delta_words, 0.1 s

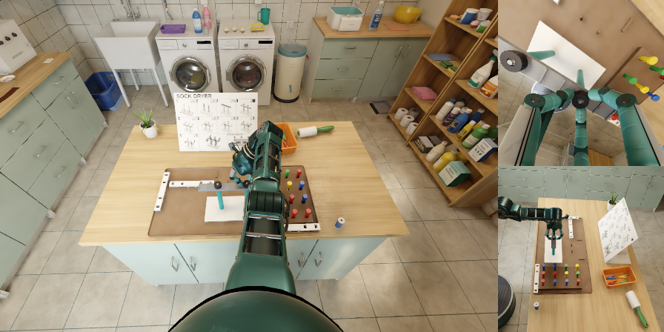R -7 680 511, 1 100 1, 99 -1 11, 27, tips 0 -22 153, 19 11 152, -19 11 152. Base. Head 5 49. Camera 1735, 0 75 66, 100 0 0

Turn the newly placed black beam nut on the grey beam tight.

R up 1 near 1 tipnear 1 ccw 14 close 3t500499500i497498500m501500500 B500500500
